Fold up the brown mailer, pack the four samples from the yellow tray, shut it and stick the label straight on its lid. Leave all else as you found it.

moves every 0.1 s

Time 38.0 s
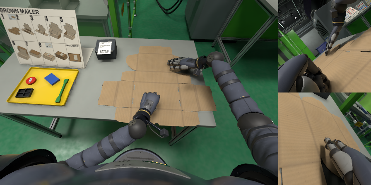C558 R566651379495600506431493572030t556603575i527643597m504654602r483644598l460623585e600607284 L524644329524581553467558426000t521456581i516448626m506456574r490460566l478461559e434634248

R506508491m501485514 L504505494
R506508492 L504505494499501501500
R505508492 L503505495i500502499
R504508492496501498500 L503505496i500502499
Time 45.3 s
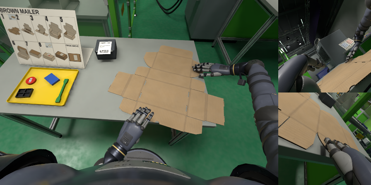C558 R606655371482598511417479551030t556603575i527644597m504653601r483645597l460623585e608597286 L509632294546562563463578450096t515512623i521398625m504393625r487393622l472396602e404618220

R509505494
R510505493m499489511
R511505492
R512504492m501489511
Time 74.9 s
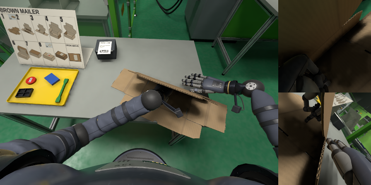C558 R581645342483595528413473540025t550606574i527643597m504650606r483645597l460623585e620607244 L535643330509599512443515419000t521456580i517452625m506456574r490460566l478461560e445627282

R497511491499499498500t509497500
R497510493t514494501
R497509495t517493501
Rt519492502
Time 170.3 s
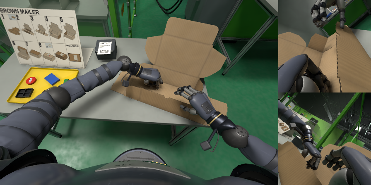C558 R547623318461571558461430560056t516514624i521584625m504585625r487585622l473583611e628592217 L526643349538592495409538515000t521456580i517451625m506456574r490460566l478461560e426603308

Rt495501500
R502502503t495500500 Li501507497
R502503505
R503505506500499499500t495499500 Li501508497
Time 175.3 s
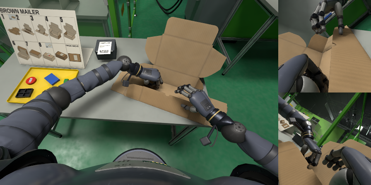C558 R549626322461572557459431560061t515509624i521584625m504585625r487585622l473584611e628593220 L526643349538592494409539515000t521456580i517452625m506456574r490460566l478461560e426603308

Rt499498500 Li501509496
hold
Li502510496
Li502511495
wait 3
Li502510496
Rt498498500
hold
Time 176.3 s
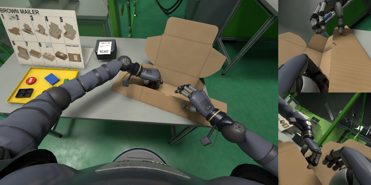C558 R549626322461572557459431560061t515509624i521584625m504585625r487585622l473584611e628593220 L526643349538592494409539515000t521456580i517452624m506456574r490460566l478461560e426603308

Li502511495
hold
Rt498499501
hold
Li501511496
hold
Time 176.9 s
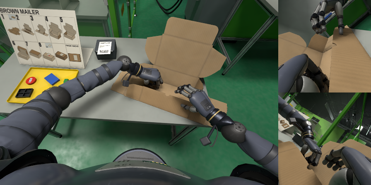C558 R549626322461572557460431560060t515509625i521584625m504585625r487585622l473584611e628593220 L526643349538592495409539515000t521456580i518452625m506456574r490460566l478461560e426603308

Li502512495
Rt499498499 Li502510496
hold
Li501510496
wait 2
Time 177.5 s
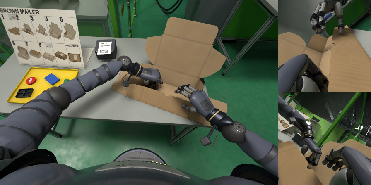C558 R549627322461572557459431560060t515509624i521584625m504585625r487585622l473584611e628593220 L526643348538592494409539515000t521456580i517453624m506456574r490460566l478461560e426603308

Li501509496
Li501509497
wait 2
Li501508497
Rt498498500
hold
Li501507497
hold
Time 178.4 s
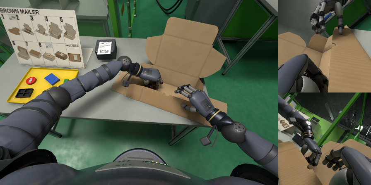C558 R549627322461572557459431560060t515509624i521584625m504585625r487585622l473584611e628593220 L526643348538592494409538515000t521456580i517453624m506456574r490460566l478461560e426603308

hold
Li501508497
hold
hold
Li501506498
hold
Li500506498
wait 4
Li501507497
hold
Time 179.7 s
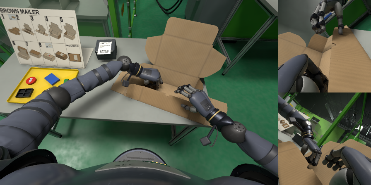C558 R549627322461572557459431560060t515509624i521584625m504585625r487585622l473584611e628593220 L526643349538592494409539515000t521456580i517452625m506456574r490460566l478461560e426603308

Rt499498500
Li501508497
Li501507497
hold
Li501508497
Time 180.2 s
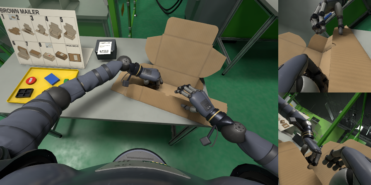C558 R549627322461572557459431560060t515509624i521584625m504585625r487585622l473584611e628593220 L526643349538592494409539515000t521456580i517451625m506456574r490460566l478461560e426603308

Li501507498
hold
Li501508497
Li501506498
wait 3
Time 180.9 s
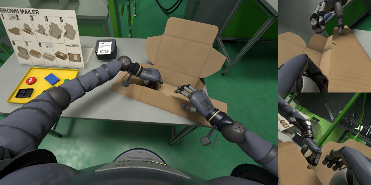C558 R549627322461572557459431560060t515509624i521584625m504585625r487585622l473584611e628593220 L526643349538592494409539515000t521456580i517452624m506456574r490460566l478461560e426603308

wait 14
Li500505497
hold
hold
Li501507497
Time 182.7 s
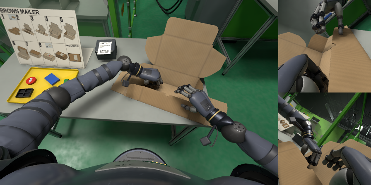C558 R549627322461572557459431560060t515509624i521584625m504585625r487585622l473584611e628593220 L526643349538592494409539515000t521456580i517451624m506456574r490460566l478461560e426603308

hold
Li501508497
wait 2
Li501509497
hold
Li501509497
Li501509496
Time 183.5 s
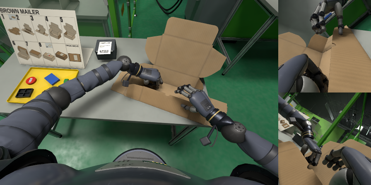C558 R549627322461572557459431560060t515509624i521584625m504585625r487585622l473584611e628593220 L526643349538592494409539515000t521456580i517452625m506456574r490460566l478461560e426603308

Li501508497
Li501508497
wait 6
Li501507497
hold
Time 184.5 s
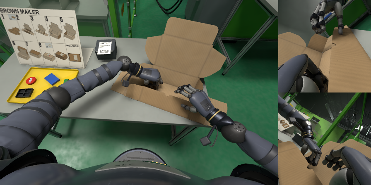C558 R549627322461572557459431560060t515509624i521584625m504585625r487585622l473584611e628593220 L526643348538592494409538515000t521456580i517453624m506456574r490460566l478461560e426603308

Li501506498
hold
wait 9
Rt499498499
Li500505498
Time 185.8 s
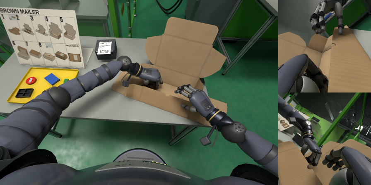C558 R549627322461572557459431560060t515509624i521584625m504585625r487585622l473584611e628593220 L526643348538592494409539515000t521456580i517452624m506456574r490460566l478461560e426603308

hold
Rt499498500
hold
hold
Rt499498501
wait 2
Li500504498
Rt499498500
Li500503498
hold
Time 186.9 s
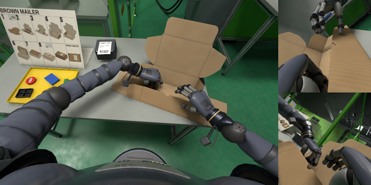C558 R549627322461572557459431560060t515509625i521584625m504585625r487585622l473584611e628593220 L526644348538592494409538515000t521456580i517452624m506456574r490460566l478461560e426603308

Li500502499
hold
Li500501499
Li499500499
hold
Li499499500
Li499499500
Li499498500
Li499498500
Li499497500
hold
Li499497500
Li499497500
Rt499498499 Li498496500
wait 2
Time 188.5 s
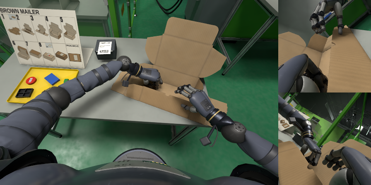C558 R549627322462572557459431560060t515509624i521584625m504585625r487585622l473584611e628593220 L526644349538592494409538515000t521456580i517451625m506456574r490460566l478461560e426603308

Rt499498500 Li498496501
hold
Li498495501
Li498495501
hold
Li498496500
Rt499499501
hold
Rl499502499
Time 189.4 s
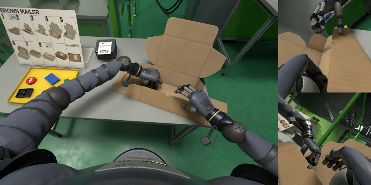C558 R549627322461572557459431560060t515509625i521584625m504585625r487585622l473584611e628593220 L526644349538592494409538515000t521456580i517450625m506456574r490460566l478461560e426603308

Rl499503499
R500502502 Li498495501
hold
hold
Rt500498500
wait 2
Rt500498499
Li498494501
Li498494501
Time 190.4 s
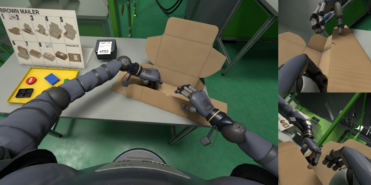C558 R549627322462572557459431560060t515509624i521584625m504585625r487585622l473583611e628593220 L526644349538592494409538515000t521456580i517450625m506456574r490460566l478461560e426603308

Li498494501
Li498494501
Rt499499500 Li498494501
Li498494501
Li498494501
Rt499499501 Li498494501
Li498494501
Li498494501
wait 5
Rt499499499
hold
Li498493501
hold
hold
hold
Rt498499500
hold
Rt498499501
hold
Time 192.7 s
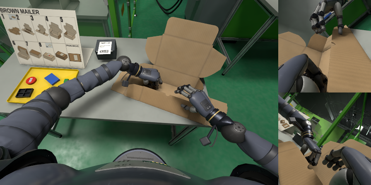C558 R549627322461572557459431560061t515509624i521584625m504585625r487585622l473583611e628594220 L526644349538592494409538515000t521456580i517449625m506456574r490460566l478461560e426603308

hold
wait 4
Rt499499499
R501501502
R501498501501498501500
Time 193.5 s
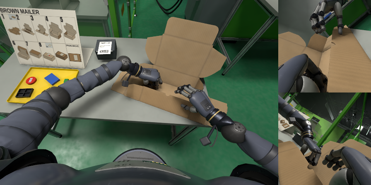C558 R549626322461572557459431560061t515509624i521584625m504585625r487585622l473583611e628593220 L526644349538592494409538515000t521456580i517449625m506456574r490460566l478461560e426603308

R501494498501497501500
R502491494501496501500
R501490491502495501500t497501500
R498492488502497501500
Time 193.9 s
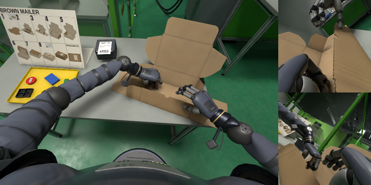C558 R549622318457570556457429556061t515508624i521584625m504585625r487585622l473583611e627593216 L526644348538592494409538515000t521456580i517449625m506456574r490460566l478461560e426602308

R495495486501500501500
R493499484501501501500
R493502484502501501500
R493503484502501502500
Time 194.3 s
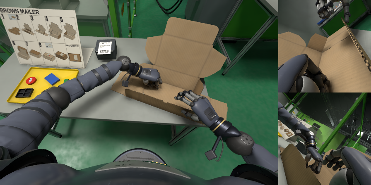C558 R546622311457568559459427554060t513509624i521584625m504585625r487585622l473583611e622594207 L526644348538592494409538515000t521456580i517449625m506456574r490460566l478461560e426602308

R494504485501501502500t501500500
R495507485501501501500
R495509486501501501500
R496508489t501500500e479505480 Li498494501
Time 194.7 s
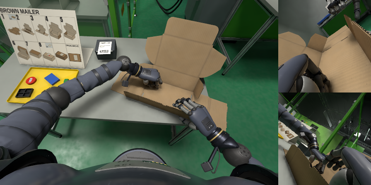C558 R544624304456566561461425554060t514509624i521584625m504585625r487585622l473583611e611599194 L526644349538592494409538515000t521456580i517449625m506456574r490460566l478461560e426603308

R497507492500501500500
hold
hold
hold
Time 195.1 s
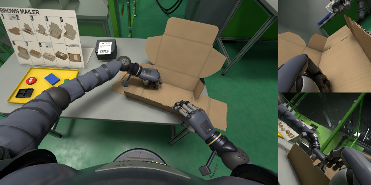C558 R543626302457566561461425554060t515509624i521584625m504585625r487585622l473583611e607599190 L526644348538592494409538515000t521456580i517450625m506456574r490460566l478461560e426603308

hold
hold
R501501502
hold
hold
hold
hold
hold
hold
hold
hold
hold
hold
hold
hold
Li499494501
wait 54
Li499493501
hold
hold
hold
hold
hold
hold
hold
Li499494501
hold
hold
hold
hold
hold
hold
hold
hold
hold
hold
hold
hold
hold
hold
hold
hold
hold
hold
hold
hold
hold
hold
hold
hold
hold
hold
hold
Li499494501
Li499494501
Li499494501
Li499494501
Li499494501
Li499494501
Li499494501
Li499494501
Li499494501
Li499494501
Li499494501
Li499494501
Li499494501
Li499494501
Li499494501
Li499494501
Li499494501
Li499494501
Li499494501
Li499494501
Li499494501
Li499494501
Li499494501
Li499494501
Li499494501
Li499494501
Li499494501
Li499494501
Li499494501
Li499494501
Li499494501
Li499494501
Li499494501
hold
hold
hold
hold
hold
hold
hold
hold
hold
hold
hold
hold
hold
hold
hold
hold
hold
hold
hold
hold
hold
hold
hold
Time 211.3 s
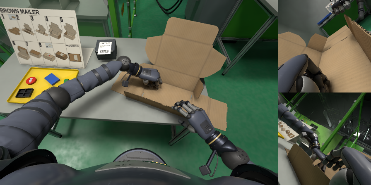C558 R543626302457567561461425554060t515509624i521584625m504585625r487585622l473583611e607600191 L526644348538592494409538515000t521456580i517449625m506456574r490460566l478461560e426603308

R508501500500500501500l499504499
R515502498t500499500i500501500m500501500r500501500l499505499
R522503496e490495486
R528504495t500498500i500502500m500502500r500502500l500504499
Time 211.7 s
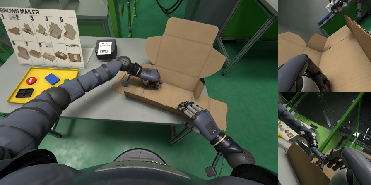C558 R549626301456566561462425554061t515509624i521585625m504585625r487586622l472587610e604599187 L526644348538592494409538515000t521456580i517449625m506456574r490460566l478461560e426603308

R532504496501500500500e491495488 Li499495501
R532503497501500501500t500496500i500503500m500503500r500503500l500503499
R532503498
R530504500500499501500i500503500m500502500r500503500
